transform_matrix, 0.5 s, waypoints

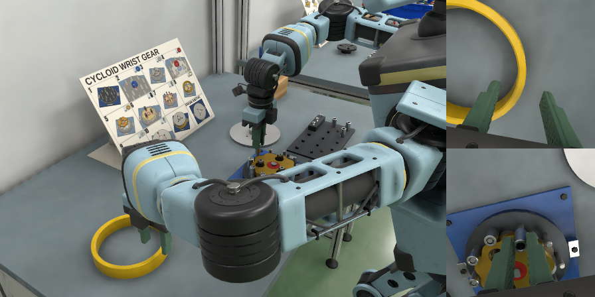R 452 -1 88, 0 0 -100, 0 -100 0, 15. L 458 431 67, 0 0 -100, -100 0 0, 47. Base. Camera 12 855 688, 46 -70 -54, -84 -54 0
right matrix: 1.000 -0.001 -0.001 0.452 -0.001 -1.000 -0.003 -0.001 -0.001 0.003 -1.000 0.088; gripper: 0.015
left matrix: -0.001 -1.000 0.004 0.458 -1.000 0.001 -0.001 0.431 0.001 -0.004 -1.000 0.067; gripper: 0.047
base: 0.000 0.000 0.000

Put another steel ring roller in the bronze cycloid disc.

right matrix: 1.000 -0.001 -0.001 0.450 -0.001 -1.000 -0.003 -0.002 -0.001 0.003 -1.000 0.081; gripper: 0.000
